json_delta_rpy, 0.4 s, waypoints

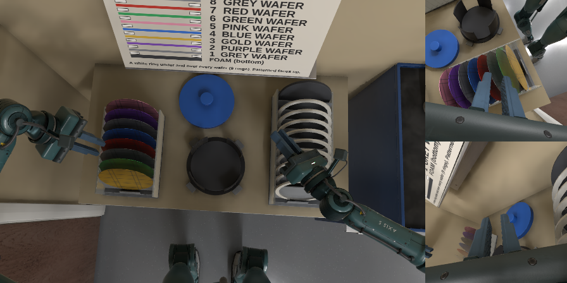R 491 -122 1058, 77 59 -24, 33 -69 -65, 16. L 434 312 1093, -11 -54 -83, -82 52 -23, 16. Base. Camera 309 29 1957, 17 1 -98, 6 -100 0

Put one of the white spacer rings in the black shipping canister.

{"right": {"position": {"x": -40.1, "y": -97.3, "z": -4.6}, "rotation": {"roll": -25.3, "pitch": -12.4, "yaw": 29.5}}, "left": {"position": {"x": 0.7, "y": 29.6, "z": -45.8}, "rotation": {"roll": -4.7, "pitch": 9.3, "yaw": 16.2}}, "base": {"forward": -0.7, "left": -0.2, "turn_left": 0.0}}
